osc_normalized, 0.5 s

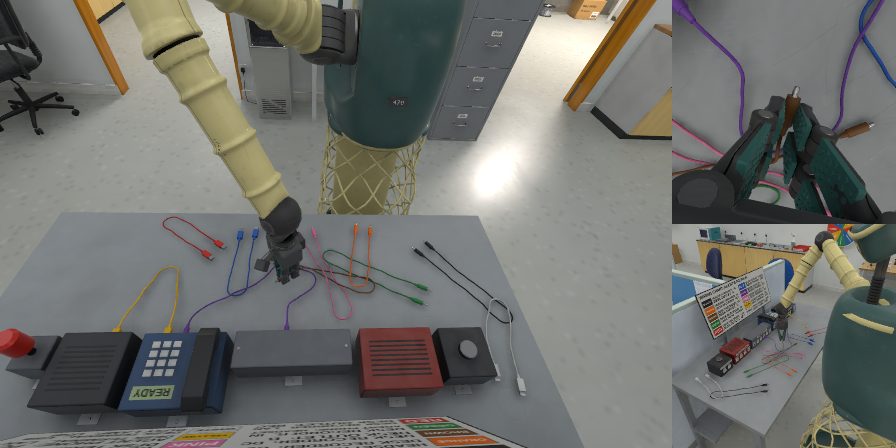R 608 -307 891, -1 0 -100, -83 -56 0, 11. Base. Camera 1024 -234 1593, -64 7 -77, 3 100 6

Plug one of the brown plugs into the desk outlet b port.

[0.179, 0.104, -0.025, 0.002, -0.003, 0.488, 1.00, 0.000, 0.000, 0.000]
